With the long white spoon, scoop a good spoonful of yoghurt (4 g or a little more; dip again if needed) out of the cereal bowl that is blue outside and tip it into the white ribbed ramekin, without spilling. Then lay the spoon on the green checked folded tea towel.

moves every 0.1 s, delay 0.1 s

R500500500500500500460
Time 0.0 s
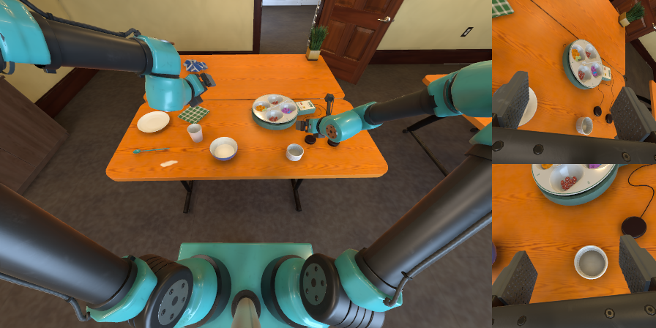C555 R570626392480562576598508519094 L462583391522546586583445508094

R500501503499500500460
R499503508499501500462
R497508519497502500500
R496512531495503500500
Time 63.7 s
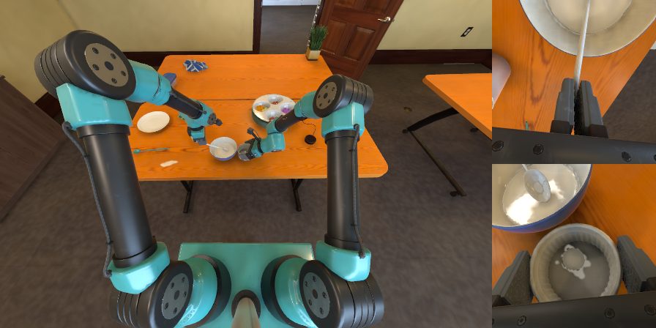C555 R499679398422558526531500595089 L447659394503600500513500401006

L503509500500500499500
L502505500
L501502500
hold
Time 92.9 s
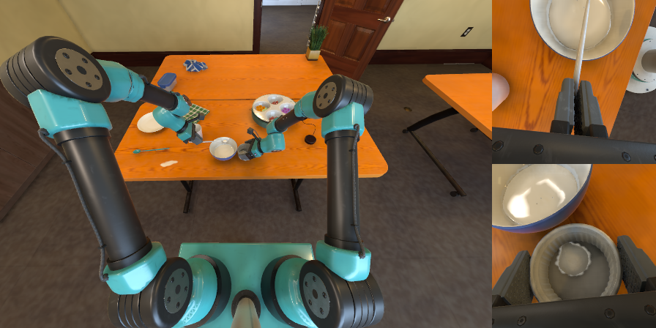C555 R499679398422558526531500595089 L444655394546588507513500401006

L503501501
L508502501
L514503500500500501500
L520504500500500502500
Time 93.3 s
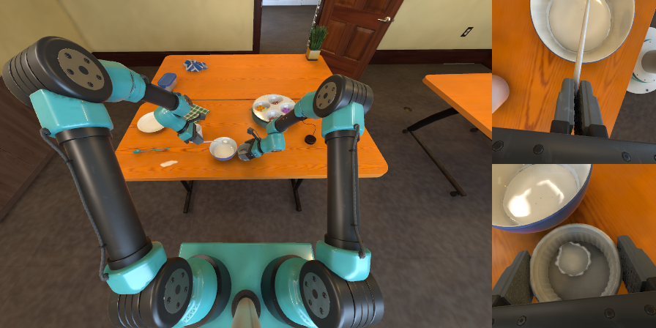C555 R499679398422558526531500595089 L445655394546588507514500401006

L524505500
L524505500500500502500
L524504499499500502500
L524504500498500502500
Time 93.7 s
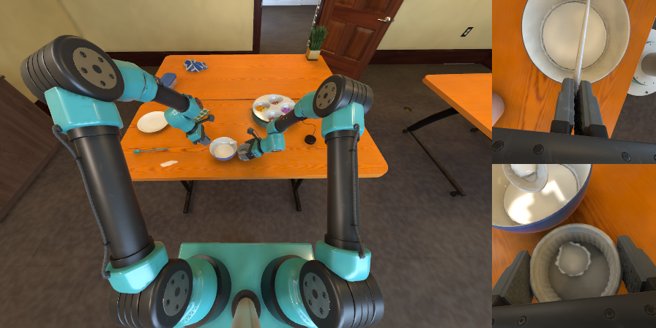C555 R499679398422558526531500595089 L455657394544590506513501401006

L520502499495499503500
L515498499492497505500
L511494499488496507500
L509493498485495508500
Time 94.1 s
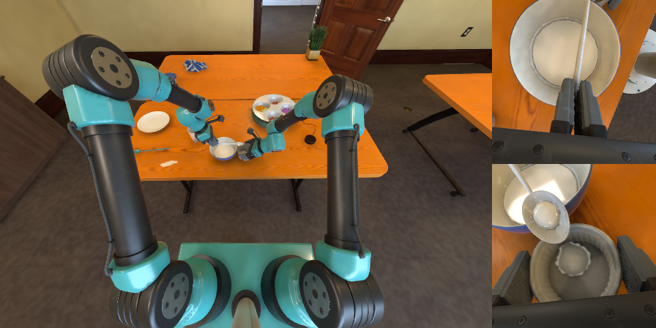C555 R499679398422558526531500595089 L464658394539592501516494401006

L507492499484494509500
L507491499484494509500
L508491500484495508500
L509492501483495508500
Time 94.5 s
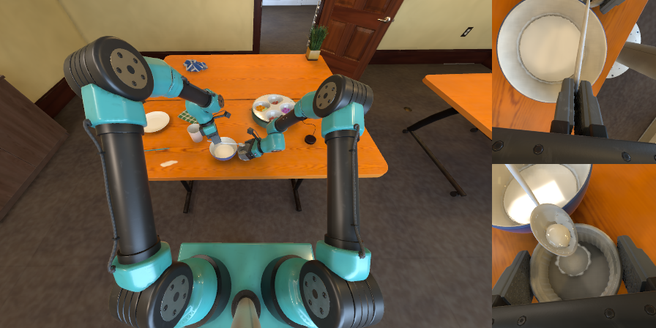C555 R499679398422558526531500595089 L467654393528594482526474407006

L508493502483494509500
L509493501484494509500
L509492500486492509500
L509491500487491510500
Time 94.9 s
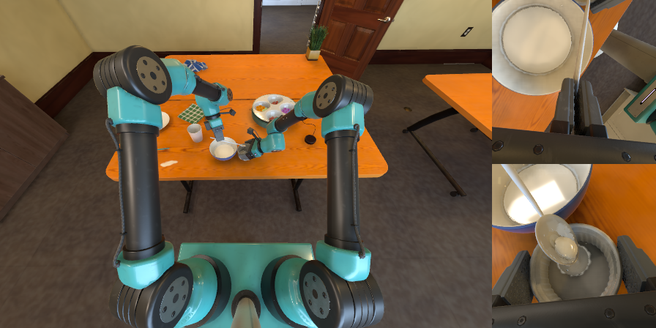C555 R499679398422558526532500595089 L471651394518590461538457418006

L509492500487491511500
L509493500488491511500
L509493501488490511500
L510493501488490510500
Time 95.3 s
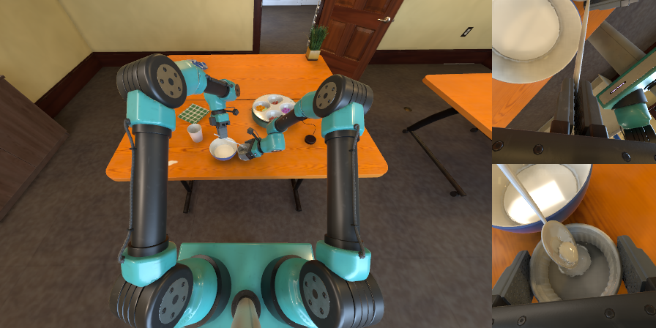C555 R499679398422558526531500595089 L475647394511584447556451434006

L510494502488491510500
L510494503489492510500
L507496502492494507500
L504498501495496504500
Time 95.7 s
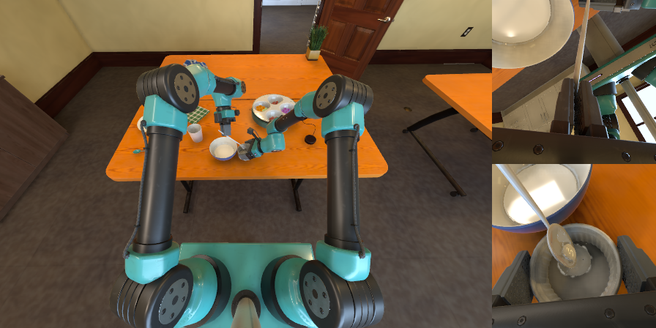C555 R499679398422558526532500595089 L479644394507575434572451452006

hold
L501500501499500501500
hold
hold
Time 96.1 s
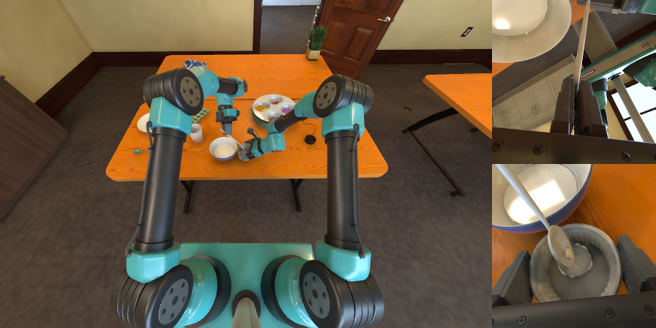C555 R499679398422558526531500595089 L480644395507572431576452456006

hold
hold
hold
hold
